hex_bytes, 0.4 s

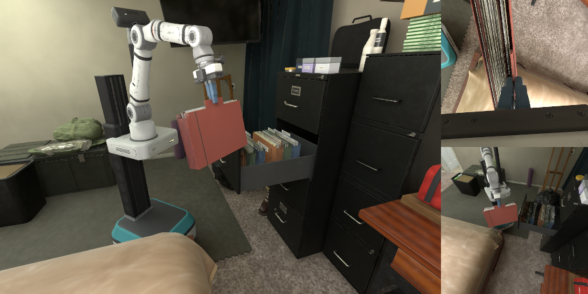R -29 133 790, 18 97 -16, 73 -24 -64, 3. Camera 655, -1 38 92, 100 3 0

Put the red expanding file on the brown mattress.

33689C92778776C9FAFFF
